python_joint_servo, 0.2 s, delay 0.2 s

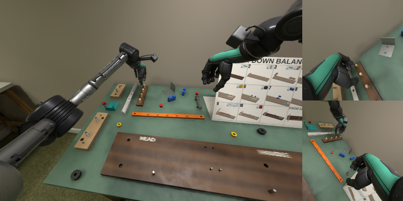R joints 88 55 -56 116 -105 84 -149, 501 -150 224, 0 0 -100, 91 42 0, 33, tips 15 23 125, 21 71 125, 4 71 125, -12 71 122, -28 74 109. L joints 75 22 -47 67 38 -77 27, 701 147 100, -1 0 -100, -100 5 1, 30, tips 15 -24 125, 21 -69 125, 4 -69 125, -12 -70 122, -28 -72 109. Torso joints 229. Base. Head 8 33. Camera 151 12 437, 74 12 -66, 14 -99 -2
right.servo_j([1.528, 0.968, -0.982, 2.020, -1.828, 1.460, -2.594])
right.gripper.move(0.033)
right.move_thumb(0.015, 0.023, 0.125)
right.move_index(0.021, 0.071, 0.125)
right.move_middle(0.004, 0.071, 0.125)
right.move_ring(-0.012, 0.071, 0.122)
right.move_little(-0.028, 0.074, 0.109)
left.servo_j([1.308, 0.376, -0.823, 1.166, 0.670, -1.339, 0.467])
left.gripper.move(0.030)
left.move_thumb(0.015, -0.024, 0.125)
left.move_index(0.021, -0.069, 0.125)
left.move_middle(0.004, -0.069, 0.125)
left.move_ring(-0.012, -0.070, 0.122)
left.move_little(-0.028, -0.072, 0.109)
torso.move(0.229)
base.move(0.000, 0.000, 0.000)
head.move(0.139, 0.578)

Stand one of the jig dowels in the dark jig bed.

right.servo_j([1.528, 0.969, -0.981, 2.019, -1.827, 1.459, -2.595])
right.move_index(0.022, 0.071, 0.125)
right.move_little(-0.027, 0.074, 0.109)
left.servo_j([1.257, 0.371, -0.833, 1.149, 0.640, -1.263, 0.475])
